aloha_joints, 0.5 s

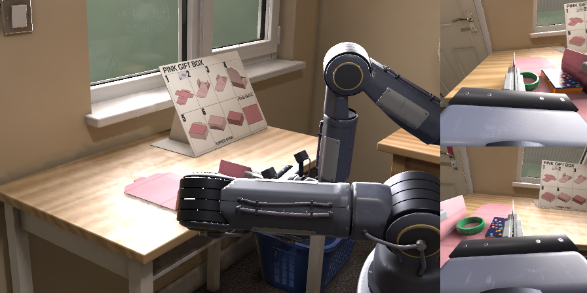R joints -39 73 -27 119 27 -86 -3, 559 -77 74, 100 1 0, 1 -98 17, 1. L joints 26 83 42 118 -15 -95 -75, 559 78 73, 100 1 0, 1 -98 -18, 1. Torso joints 428. Base. Camera -176 1061 609, 56 -76 -32, -80 -60 3
[0.462, 1.441, 0.730, 2.065, -0.256, -1.661, -1.302, 0.01, -0.689, 1.266, -0.467, 2.071, 0.479, -1.492, -0.059, 0.01, 0.428, 0.000, 0.000, 0.000]

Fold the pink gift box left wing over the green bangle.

[0.471, 1.436, 0.764, 2.078, -0.246, -1.656, -1.476, 0.00, -0.742, 1.258, -0.511, 2.084, 0.498, -1.454, -0.177, 0.00, 0.417, 0.000, 0.000, 0.000]
